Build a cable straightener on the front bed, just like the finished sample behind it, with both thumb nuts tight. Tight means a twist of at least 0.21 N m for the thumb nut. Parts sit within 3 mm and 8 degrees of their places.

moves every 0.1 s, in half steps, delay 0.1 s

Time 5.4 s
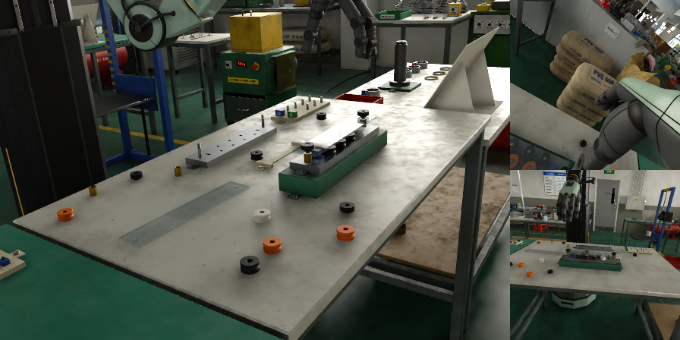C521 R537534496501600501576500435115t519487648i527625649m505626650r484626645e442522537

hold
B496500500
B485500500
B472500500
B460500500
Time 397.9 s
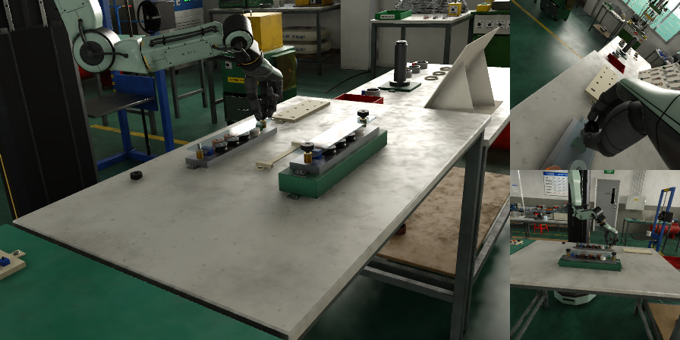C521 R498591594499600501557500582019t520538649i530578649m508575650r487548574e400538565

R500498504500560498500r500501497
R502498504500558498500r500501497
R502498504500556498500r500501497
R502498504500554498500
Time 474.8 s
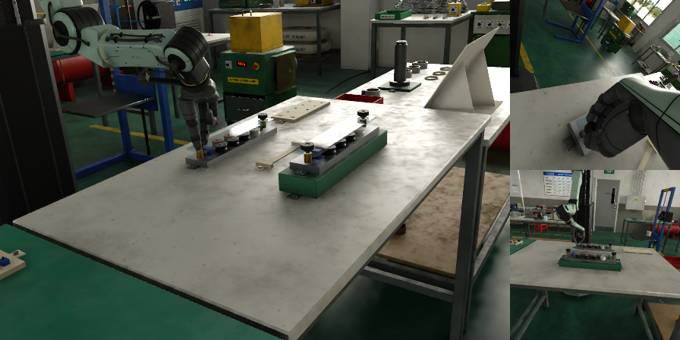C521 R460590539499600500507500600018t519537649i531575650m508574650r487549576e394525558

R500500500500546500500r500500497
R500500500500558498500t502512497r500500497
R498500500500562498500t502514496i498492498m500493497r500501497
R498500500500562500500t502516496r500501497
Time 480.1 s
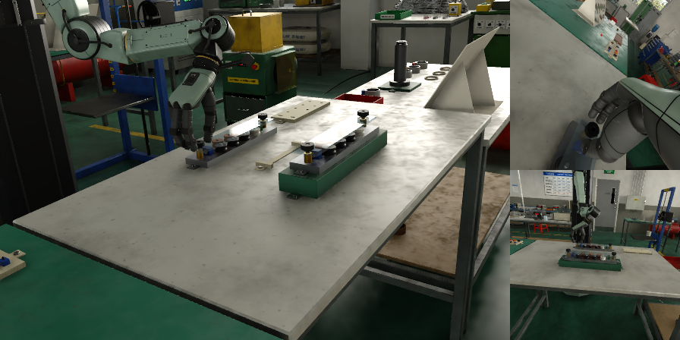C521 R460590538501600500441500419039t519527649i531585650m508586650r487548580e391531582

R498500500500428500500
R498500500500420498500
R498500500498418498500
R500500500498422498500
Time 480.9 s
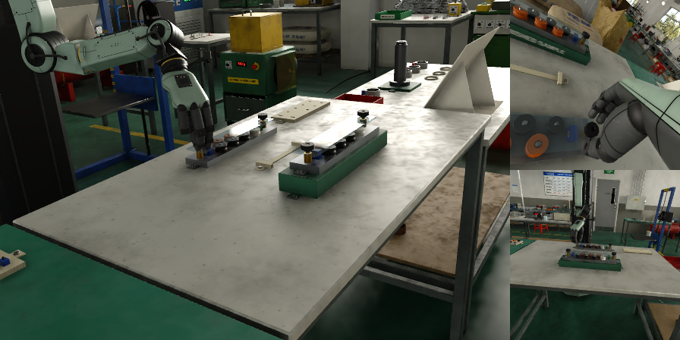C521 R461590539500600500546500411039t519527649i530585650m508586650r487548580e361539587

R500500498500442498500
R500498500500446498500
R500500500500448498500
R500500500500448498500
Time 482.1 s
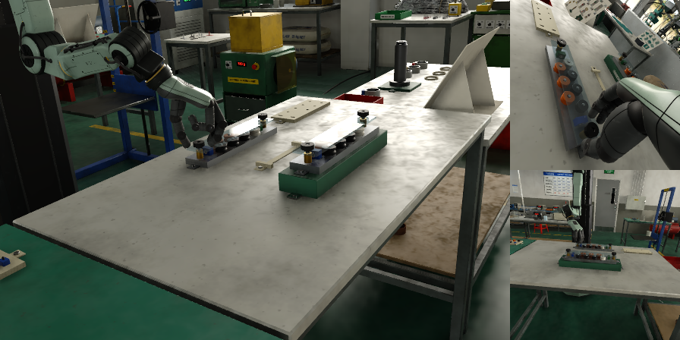C521 R460590540501600500597499522039t519527649i530585650m508586650r487548580e362539581

R500500498500424502500
R500500500500420502500
R500500500500418502500
R500498498500418502500
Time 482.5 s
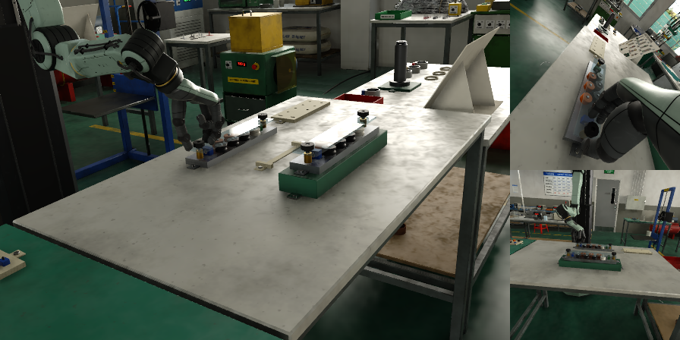C521 R460590540501600500568500574039t519527649i530585650m508586650r487548580e375535570

R500498498500418502500
R500500500500426504500
R500500500500442504500
R500498500500462502500
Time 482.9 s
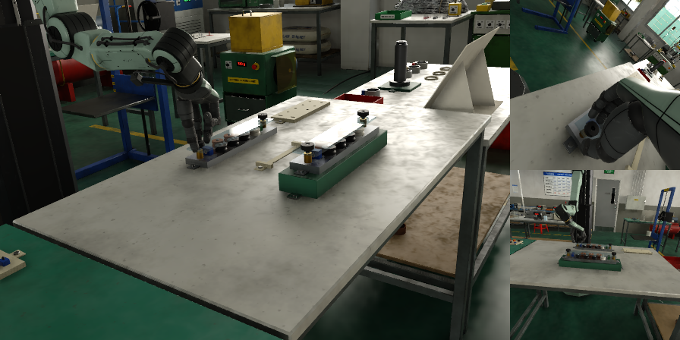C521 R460590539501600500516500599039t519527649i530585650m508586650r487548580e390527560

hold
hold
Rt500501500i500499500m500499500
Rt500505500i500495500m500496500
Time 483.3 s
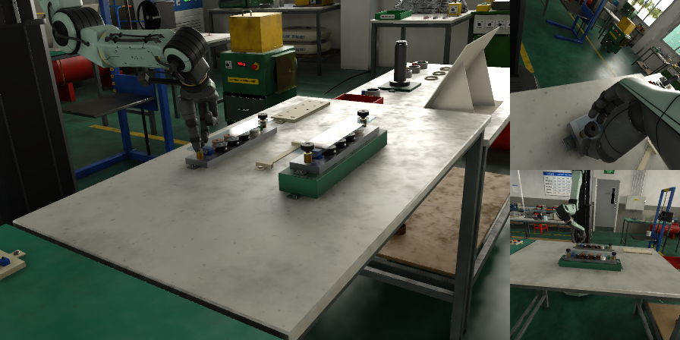C521 R459590539500600500504500600039t519527649i530585650m508586650r487548580e394525558

Rm500496500
Rt500505500i500495500m500496500
Rt500504500i500495500m500496500
Rt500504500i500495500m500496500
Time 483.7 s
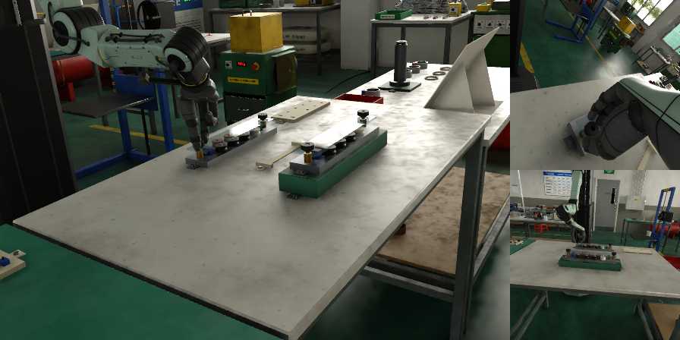C521 R460590539500600500505500600029t520532649i530580650m508581650r487548580e394525558

Rt500504500i500495500m500495500
Rt500504500i500495500m500495500
Rt500499500i500499500m500495500
Ri500500499m500495500
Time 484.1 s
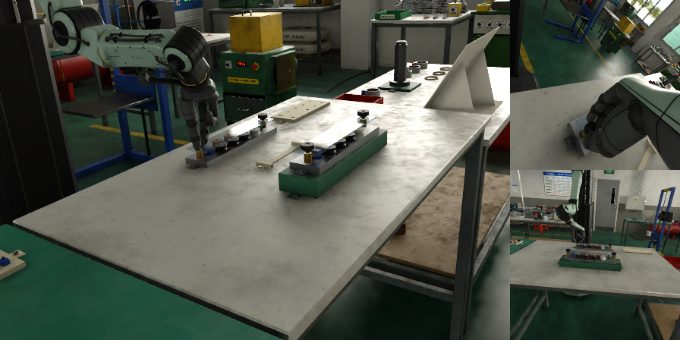C521 R460590539500600500505500600021t520535649i531576651m508575650r487548580e394525558

Rt500506498i500496498m500499499r500500499
Rt501512497i499493498m499497498r500500497
Rt501514497i499492499m499496498r500500496
R500500500500512500500t501511498i499493499r500500496
R500500500500528500500r500500496
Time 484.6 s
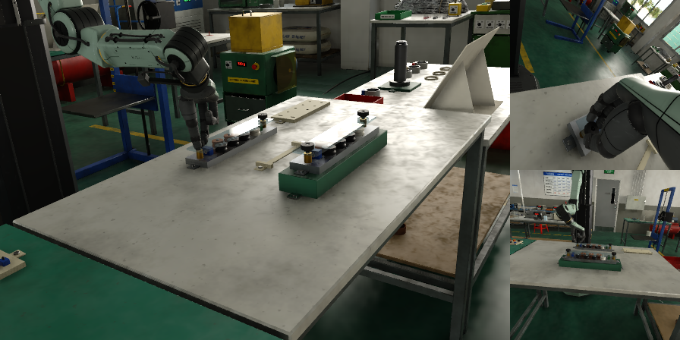C521 R460590539500600500506500600019t519537648i531575650m508574649r487548577e394525558

R500502500500544500500t501512497i499493498r500500497
R500502500500558500500t502512497m500495498r500500497
R500502500500564500500t502514496i498492497r500501497
R500502500500566498500t502515496i498491497m500494497r500501497
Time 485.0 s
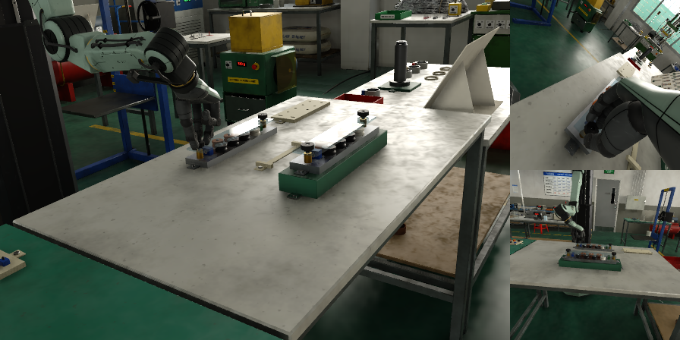C521 R460590539499600500542500591018t519537649i531574650m508574649r487548572e387529561

R500502500500566498500r500501497
R500500500500566500500r500501497
R500500500500566500500m500495498
R500500500500564498500
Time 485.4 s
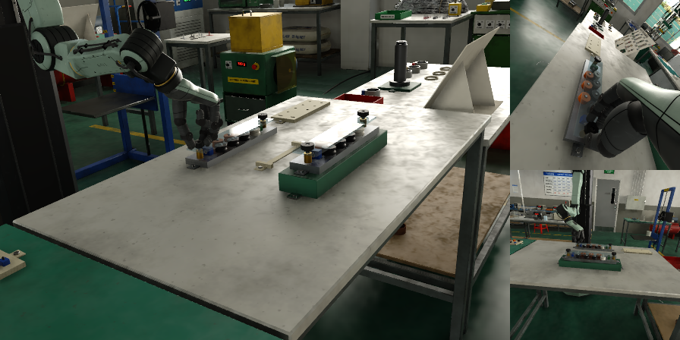C521 R460590539499600501581500558018t519537649i531574650m508574649r487550568e374535570

R500500500498564498500r499502499
R500502500498564500500
R500502500500564500500
R500502500500562498500
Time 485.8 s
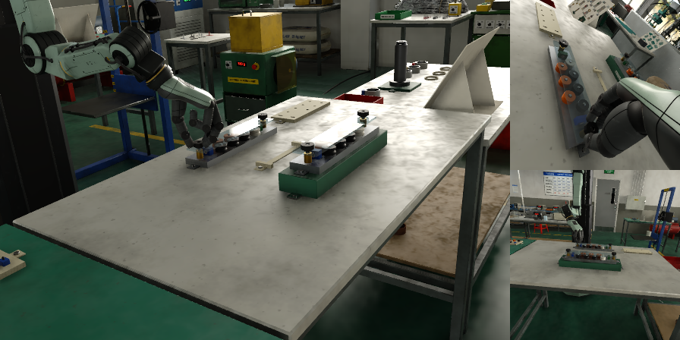C521 R460590539500600501599500512018t519537649i531574650m508574649r486552567e363539580

R502500500498560498500
R502500500498556500500
R502500500500554500500
R502500500500552498500
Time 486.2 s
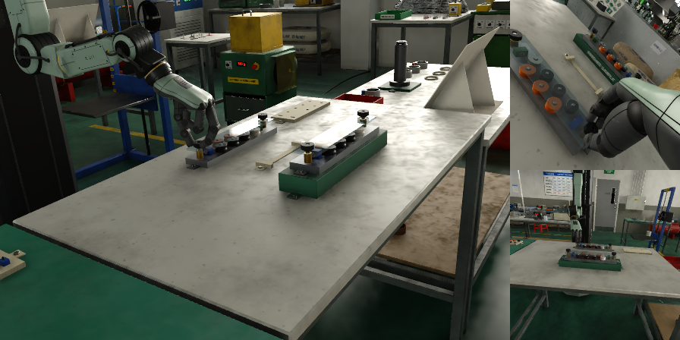C521 R460590539500600501594500467018t519537649i531574650m508573649r486552567e356540587

R502500500500552500500t503516495i498491497
R500500500500554500500
R500500500500554500500
R500500500500556500500
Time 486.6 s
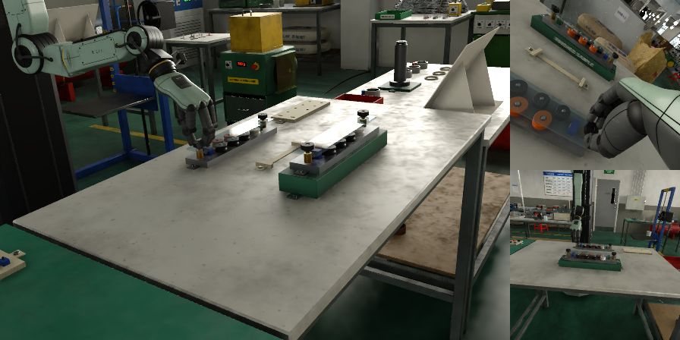C521 R460590539502600501573499432018t519537649i531574650m508573649r486552567e354540588

R502500500500558502500
R502500500500560502500
R502500500500562502500m500496499
R502500500500564502500
